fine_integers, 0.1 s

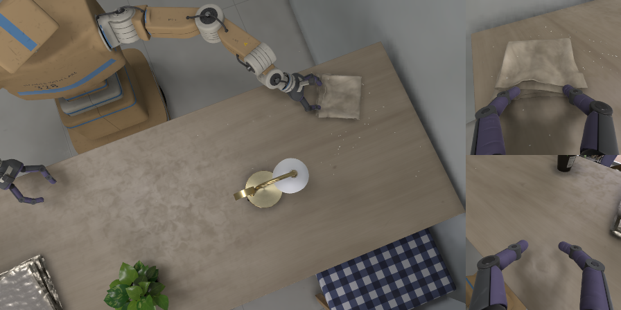R 486 -141 837, 56 44 -70, 62 -79 0, 50, tips 0 -33 146, 0 33 146. L 501 811 767, 35 71 -62, 89 -45 -1, 71, tips 0 40 146, 0 -47 147. Camera 772 382 1937, -16 6 -99, 36 93 0
48631,-14128,83662,-25345,-8743,-10691,4976,0,-3339,14561,0,3297,14635,50055,81093,76662,-21046,-12956,-10179,7070,0,4018,14619,0,-4711,14686

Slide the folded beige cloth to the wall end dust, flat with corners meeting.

48631,-14103,83666,-25345,-8742,-10690,5014,0,-3362,14565,0,3269,14615,49962,82079,76546,-21021,-12935,-10141,7075,0,3952,14638,0,-4692,14692
